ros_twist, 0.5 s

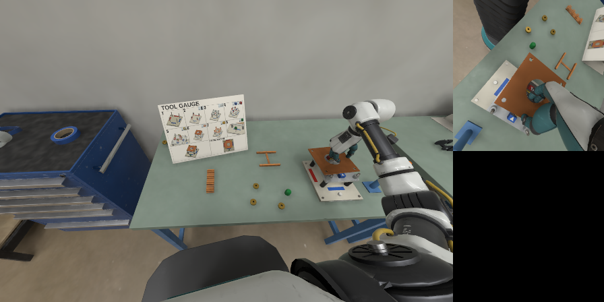R 366 -602 997, -9 -55 -83, 13 82 -56, 15, tips 15 34 123, 23 66 125, 6 62 125, -10 43 56, -22 42 51. Base. Head -12 48. Camera 73 -24 1502, 65 -14 -75, -21 -98 0

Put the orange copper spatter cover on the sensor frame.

twist: {linear: {x: -0.014, y: -0.075, z: -0.008}, angular: {x: -0.15, y: 0.03, z: 0.00}}
gripper: {position: 0.000}
thumb: {thumb_x: 0.001, thumb_y: -0.004, thumb_z: 0.000}
index: {index_x: 0.000, index_y: 0.000, index_z: 0.000}
middle: {middle_x: 0.000, middle_y: 0.000, middle_z: 0.000}
ring: {ring_x: 0.000, ring_y: 0.000, ring_z: 0.000}
little: {little_x: 0.000, little_y: 0.000, little_z: 0.000}
cmd_vel: {linear: {x: 0.000, y: 0.000}, angular: {z: 0.000}}
head: {pan: 0.00, tilt: 0.00}
